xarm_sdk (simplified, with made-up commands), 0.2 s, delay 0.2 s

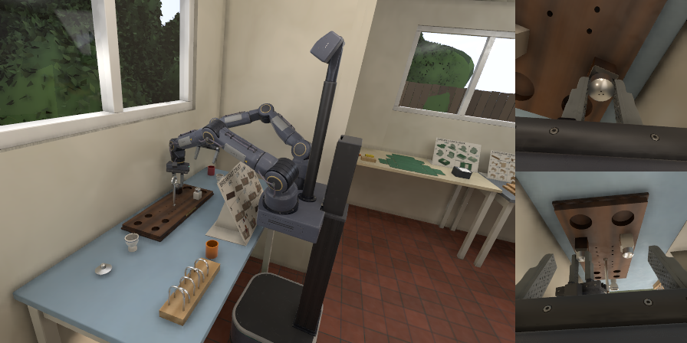R 608 -94 181, -5 57 -82, -100 -8 0, 107. L 652 91 82, 0 -1 -100, 92 38 0, 28. Base. Camera -175 1153 721, 31 -87 -37, -92 -38 11
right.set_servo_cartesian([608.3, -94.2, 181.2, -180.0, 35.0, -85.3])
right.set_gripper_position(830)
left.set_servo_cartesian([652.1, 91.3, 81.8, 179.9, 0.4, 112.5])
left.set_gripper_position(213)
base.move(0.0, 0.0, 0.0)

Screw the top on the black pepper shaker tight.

right.set_servo_cartesian([608.3, -94.2, 181.1, -180.0, 35.0, -85.4])
left.set_servo_cartesian([651.1, 91.8, 79.4, 179.9, 0.4, 100.1])
left.set_gripper_position(0)
base.move(0.1, -0.1, 0.0)
